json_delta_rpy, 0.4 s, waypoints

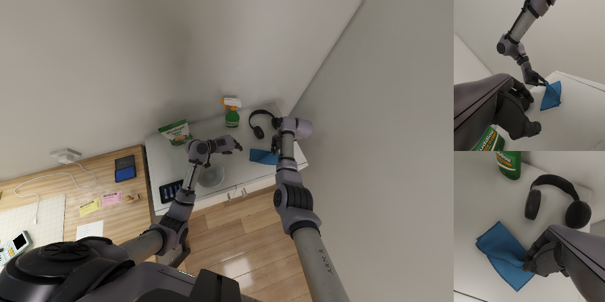R 569 -141 99, -57 -6 -82, 75 39 -54, 0, tips 13 40 125, 21 51 126, 5 45 63, -12 43 56, -28 40 51. L 499 59 143, 26 -39 -89, -48 74 -47, 25, tips 15 -19 125, 23 -74 126, 5 -44 74, -11 -40 66, -27 -37 60. Base. Camera 214 16 870, 35 11 -93, 29 -96 0

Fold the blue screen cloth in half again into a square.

{"right": {"position": {"x": 0.2, "y": -0.1, "z": -0.1}, "rotation": {"roll": -1.1, "pitch": 2.4, "yaw": -0.1}, "thumb": {"thumb_x": 3.2, "thumb_y": 13.7, "thumb_z": -4.3}, "index": {"index_x": -1.0, "index_y": -13.5, "index_z": -4.9}, "middle": {"middle_x": 0.0, "middle_y": 0.0, "middle_z": -0.1}, "ring": {"ring_x": 0.1, "ring_y": -0.5, "ring_z": -0.6}, "little": {"little_x": 0.2, "little_y": 0.1, "little_z": -0.1}}, "left": {"position": {"x": -0.1, "y": -0.1, "z": 0.0}, "rotation": {"roll": -0.1, "pitch": -0.2, "yaw": 0.3}, "grip": 0.25, "thumb": {"thumb_x": 0.1, "thumb_y": -0.5, "thumb_z": 0.0}, "index": {"index_x": 0.2, "index_y": -0.2, "index_z": 0.0}, "middle": {"middle_x": 0.0, "middle_y": -0.2, "middle_z": -0.2}, "ring": {"ring_x": -0.2, "ring_y": 0.0, "ring_z": -0.3}, "little": {"little_x": -0.3, "little_y": 0.1, "little_z": 0.1}}, "base": {"forward": 0.1, "left": 0.1, "turn_left": 0.0}}
